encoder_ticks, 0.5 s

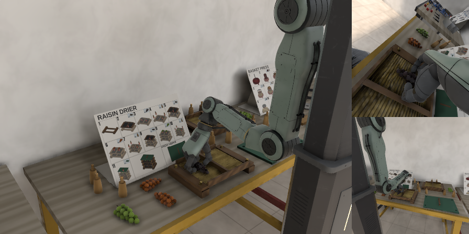R joints -3 -5 102 28 -100 -90, 388 95 42, -1 -17 -99, -13 98 -17, 24, tips 22 26 129, 23 85 131, 8 54 76, -14 51 68. Torso joints 735. Base. Camera -543 754 782, 79 -46 -41, -50 -87 1
2018,1993,3212,2363,905,1026,24,22,26,129,23,85,131,8,54,76,-14,51,68,735,0,0,2048

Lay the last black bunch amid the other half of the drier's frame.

2019,1995,3238,2365,880,1038,27,22,24,129,22,88,130,8,52,89,-14,49,79,735,0,0,2048
